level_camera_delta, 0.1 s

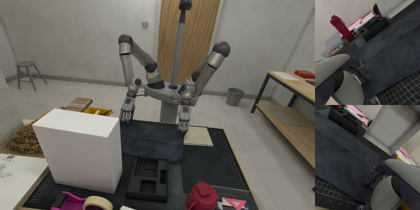R -140 629 853, -1 100 -4, -30 -4 -95, 50, tips 16 18 137, 25 84 138, 6 85 138, -15 85 134. L 188 624 789, -1 100 -4, 9 4 99, 50, tips 16 -18 137, 26 -85 138, 5 -85 138, -15 -85 134. Camera 654, 4 50 86, 100 -7 0

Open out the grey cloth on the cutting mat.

R500502500500500500501t500500500i500500500m500501501r500500500 L500502500500500500499t500501500i500500500m500499500r500500500
